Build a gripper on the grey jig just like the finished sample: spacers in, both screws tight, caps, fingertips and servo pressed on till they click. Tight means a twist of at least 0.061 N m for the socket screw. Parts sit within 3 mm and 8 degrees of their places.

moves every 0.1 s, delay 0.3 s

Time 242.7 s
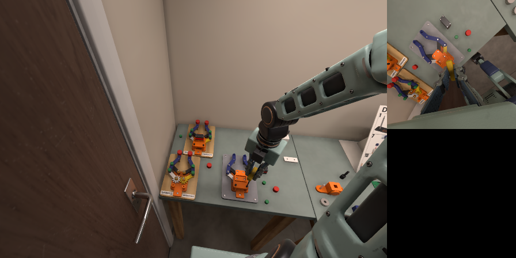C546 R554645335500600499578500438014e563507281

R500504499500519500500
R500503499500519500500
R500503499500518500500
R500504500499518500500
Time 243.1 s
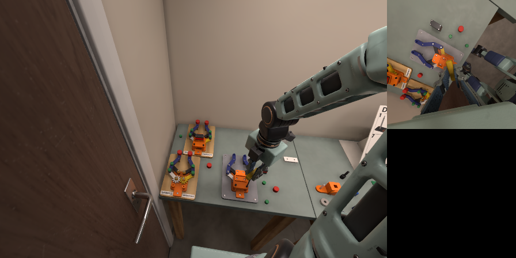C547 R554645335500600500559500420014e561506281

R500504500499518500500
R500503499500519500500
R500503499500519500500
R500503499500519500500
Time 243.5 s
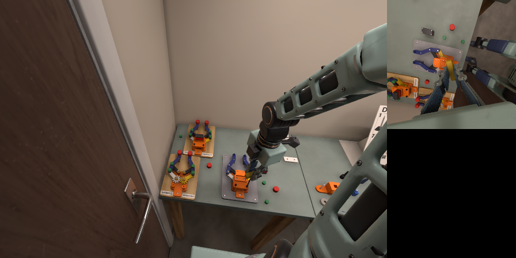C546 R554645335500600500532500405014e559506281

R500504500499518500500
R500504500499518500500
R500503500499519500500
R500503499500519500500
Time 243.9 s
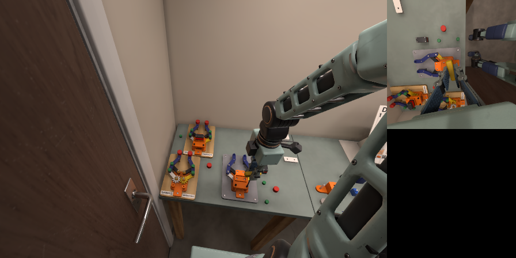C547 R554645335500600500505500400014e557505281

R500504499500518500500
R499504499500518500500
R499504499500519500500
R499503499500519500500
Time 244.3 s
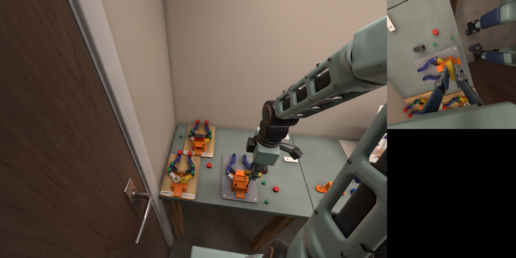C547 R554645335500600499477499403014e556505282

R499503500499518500500
R500504500499518501500
R500504499500518501500
R499504499500518500500
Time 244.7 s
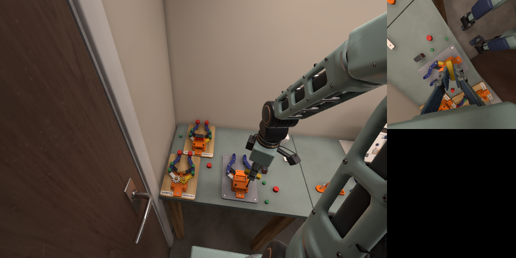C546 R554645335500600500454500411014e554505282

R500503499500519500500
R501504500499519501500
R501504500499518501500
R500504499500518500500
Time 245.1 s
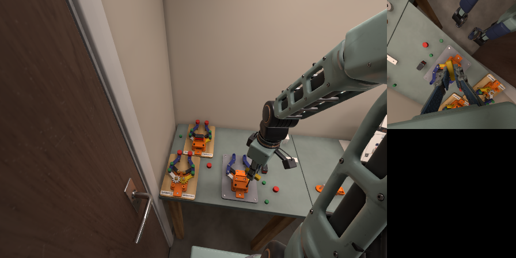C546 R554645335500600500430500428014e552505282

R499504499500518499500
R500503499500519500500
R500504500499519500500
R499504499500519500500
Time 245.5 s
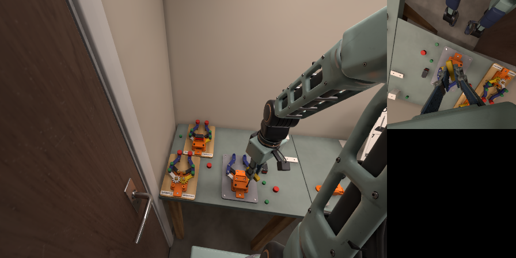C547 R554645335499600500413499450014e551505282

R500504499500518500500
R500504499500518500500
R500503500499519500500
R500504500499519500500
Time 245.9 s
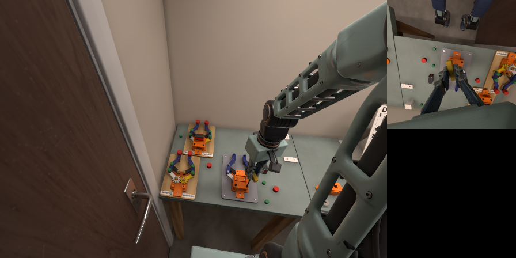C547 R554645335500600500403500476014e550505282

R500504499500518500500
R500504499500518500500
R500504499500519500500
R500504500499519500500
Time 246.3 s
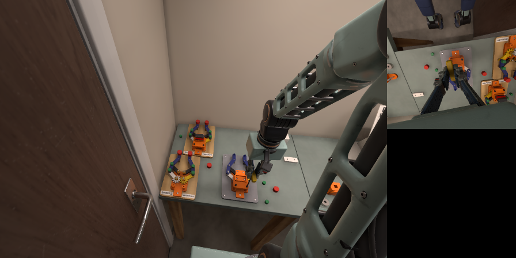C547 R554645335500600500400500500014e549505283

R499504499500518500500
R500503499500518500500
R501504499500518501500
R500504500499519501500
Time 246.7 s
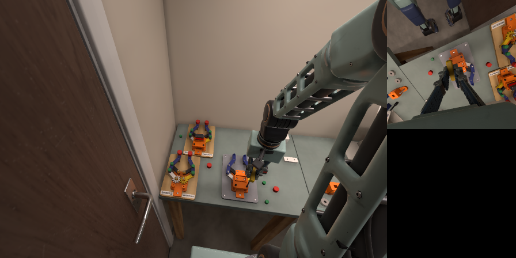C546 R554645335500600500405500530014e547505283

R500504500499519500500
R500504499500518500500
R500504499500519500500
R500504499500519500500
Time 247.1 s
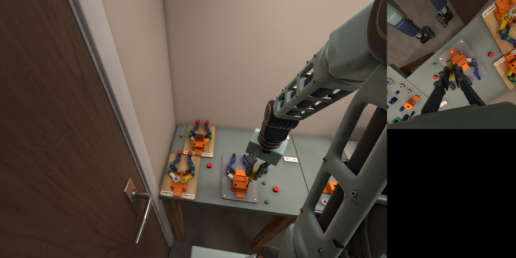C546 R554645335499600500416499555014e546505283

R500504500499518500500
R500504499500518500500
R500503499500519500500
R499504499500519500500
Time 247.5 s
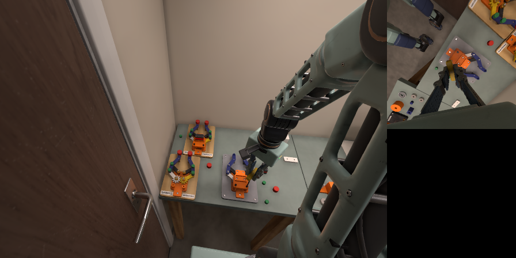C546 R554645335499600501435499576014e545504283

R500504500499518500500
R500504500499518500500
R499504499500519500500
R500504499500519500500
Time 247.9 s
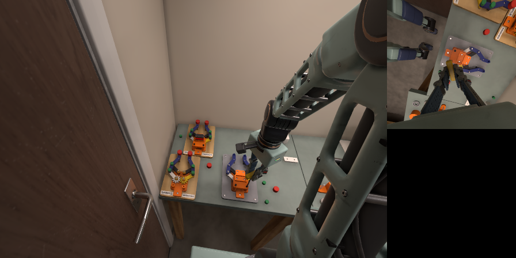C546 R554645335499600501458499591014e544504283

R500504499500518500500
R499503500499519500500
R500504500499518500500
R500504499500518500500
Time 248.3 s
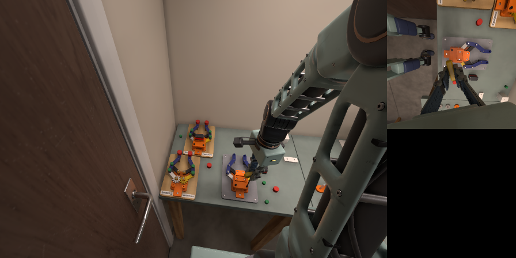C546 R554645335500600501483499599014e543504284

R500504499500519500500
R499504499500519500500
R500503500499518500500
R499504499500518500500
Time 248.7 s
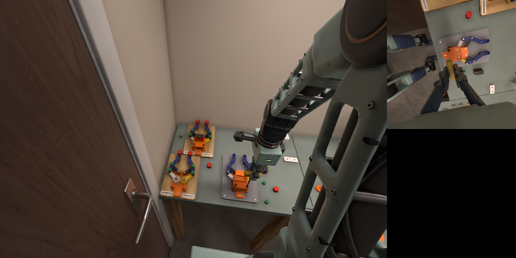C547 R554645335500600500507500600014e541505284

R500504499500519500500
R500504499500518500500
R500504500499518500500
R500504500499519500500
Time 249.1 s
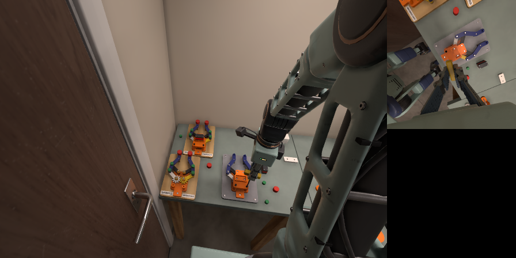C547 R554645335500600501537499593014e540505284

R500503499500518500500
R500504499500518500500
R500504499500519500500
R500504500499519500500
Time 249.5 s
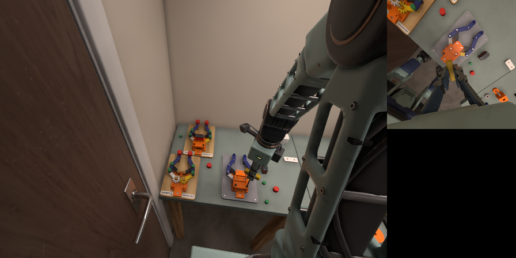C547 R554645335500600500561500579014e539505284

R500504500499519500500
R500504499500518500500
R500503499500518500500
R500504499500519500500
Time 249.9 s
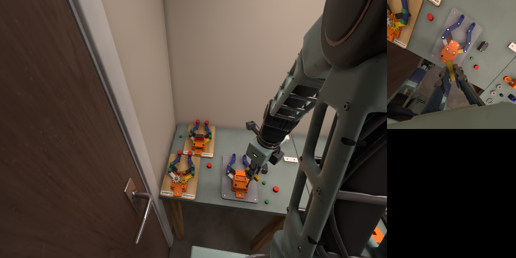C546 R554645335500600500580500559014e537505285

R500504500499519500500
R500504500499518500500
R500503500499518500500
R499504499500518499500
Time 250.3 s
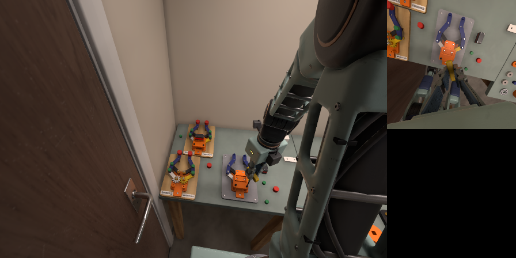C547 R554645335500600501594500535014e536505285

R499504499500519499500
R500503499500518500500
R501503500499518501500
R500504500499519500500
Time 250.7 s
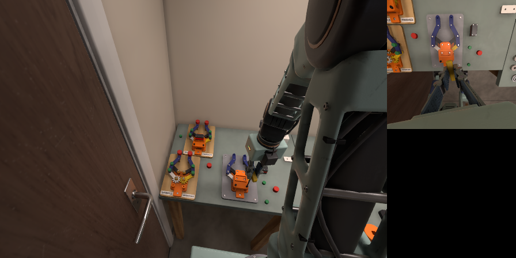C547 R554645335500600500600500509014e534505285

R499504499500519499500
R499504499500518499500
R500503499500518500500
R501503500499518501500
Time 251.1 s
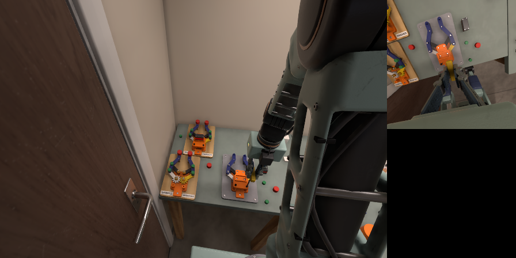C547 R554645335500600500598500481014e532506286

R500504500499518500500
R499504500499518499500
R499502499500515499500
R499499499500506499500
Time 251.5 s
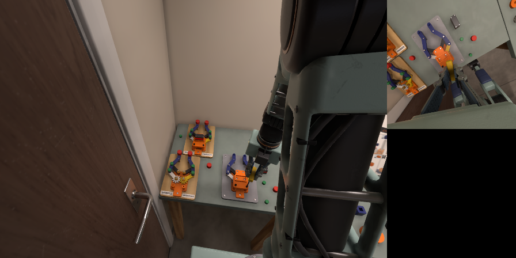C547 R554645335500600500590500456014e528506287

R500498500499499500500
R500499501499496500500
R500499500500496500500
R500498500
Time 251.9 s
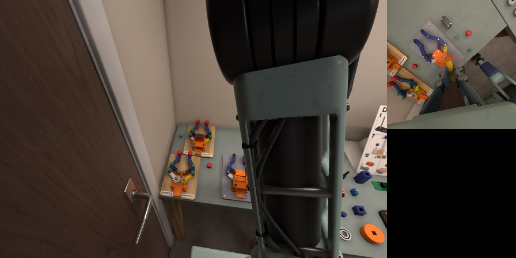C547 R554645334500600500580500440014e517509288

R500497500
R500497500
hold
hold
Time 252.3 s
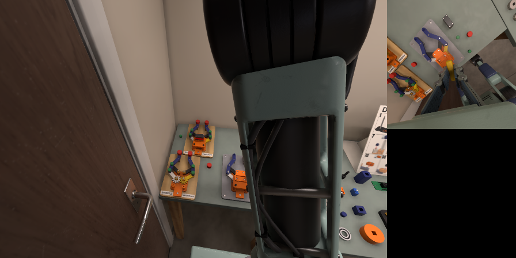C547 R554644335500600500583499444014e517509288

hold
R500500500
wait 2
Re497501501
R500500500500493500500e494502502
R500500500500476500500e494502502
R500500500500461500500
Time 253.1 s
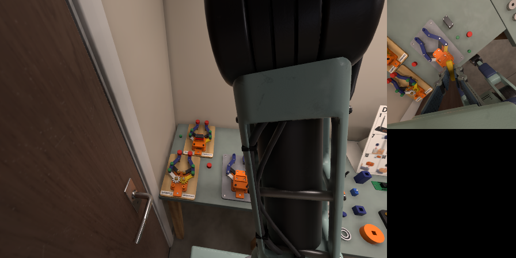C547 R554644334500600500583499444014e517509287

R500500500500455500500
R501499500500455500500
R501500500500456501500
R500500500500455500500
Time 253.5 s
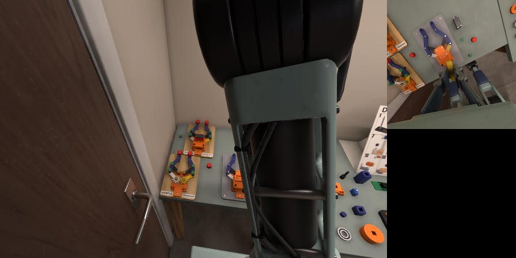C547 R554644334500600500596499473014e517509288

R500500500500455500500
R500500499500455500500
R501500501500455501500
R500499500500455500500
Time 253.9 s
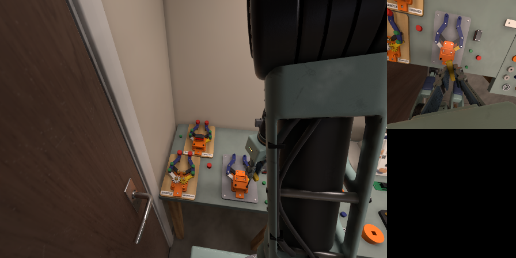C547 R554644334500600500592500540014e524507286

R499499500500455500500
R499500500500455500500
R500500500500455500500
R501500500500455500500
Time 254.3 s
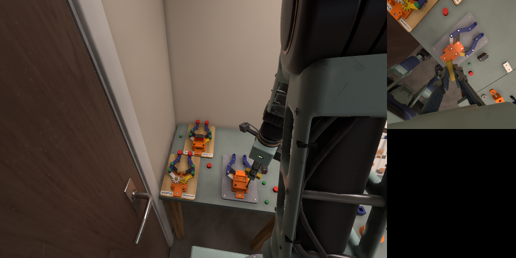C547 R554644334500600500546500589014e529505284

R500500500500455500500
R500500500500456500500
R500500500500455500500
R500500500500455500500
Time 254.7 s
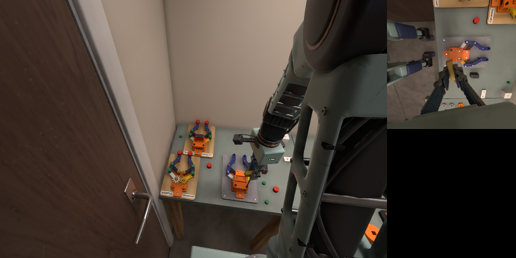C547 R554644334500600500487500599014e533505283

R500500500500455500500
R500500499500454500500
R500500499500456500500
R500500500500456500500
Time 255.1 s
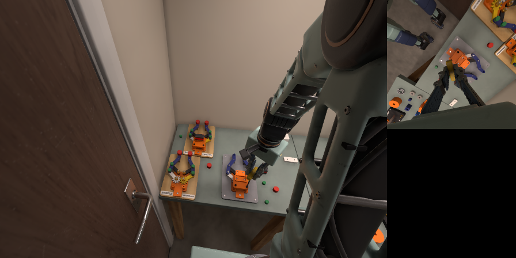C547 R554644334500600501428500570014e537504283

R500500502499455500500
R500500501500454500500
R500500500500454500500
R500500499500455500500
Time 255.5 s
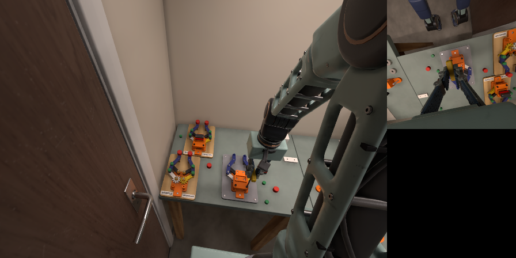C547 R554644334500600501400500500014e540504282

R500500500500456500500
R500500500500463500500
R500500500500480500500
R500500500500494500500
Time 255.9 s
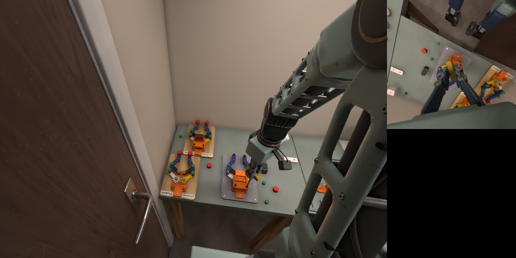C547 R554644335500600500423500436014e543504282

hold
R500500500500500500500
hold
hold
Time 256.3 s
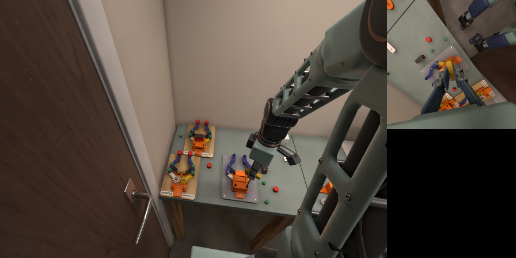C547 R554644335500600500449500414014e544504282

hold
R500501500
R500502500
R500502500
R500502500
R500502500
R501502501
R501502501
